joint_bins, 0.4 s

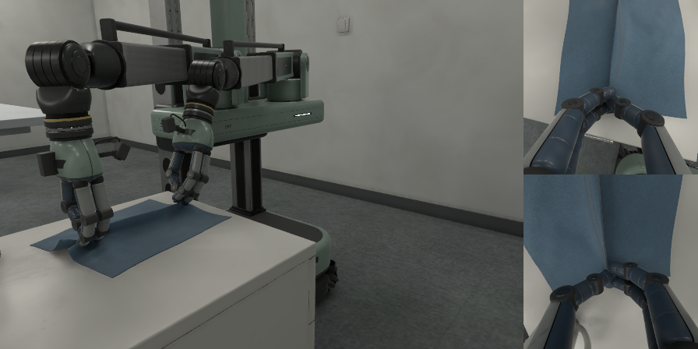R joints 57 89 252 1 -89 -62, 420 -733 630, 2 0 -100, 100 9 2, 0, tips 0 -6 142, 12 5 144, -12 6 145. L joints -63 87 259 5 -60 71, 389 -543 637, 14 -44 -89, -98 -17 -7, 0, tips 0 2 145, 12 0 146, -12 -4 148. Torso joints 377. Camera 968 -923 857, -67 70 -26, 73 69 -2

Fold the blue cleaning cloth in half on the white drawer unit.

128 128 128 128 128 128 0 128 128 128 128 128 128 128 128 128 129 128 128 130 128 126 0 128 129 129 128 126 129 128 126 128 128
